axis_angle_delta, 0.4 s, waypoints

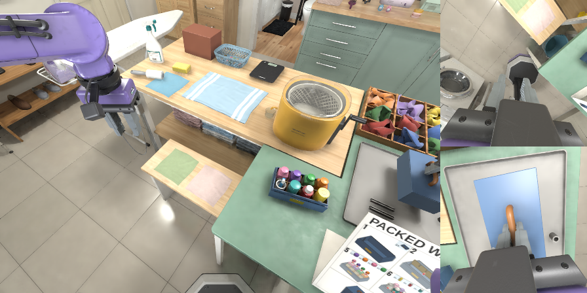R 483 -742 140, 21 -11 -97, -47 -88 0, 11. L 451 219 393, 0 0 -100, 0 -100 0, 31. Base. Head 0 52. Camera 126 -1 740, 62 0 -79, 0 -100 0

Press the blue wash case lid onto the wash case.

right position: -0.2 5.2 5.3; rotation: 0.02 -0.03 1.00 11.8; gripper: 0.0
left position: 0.0 0.1 0.0
base: 0.0 0.0 0.0
head: 0.1 0.0
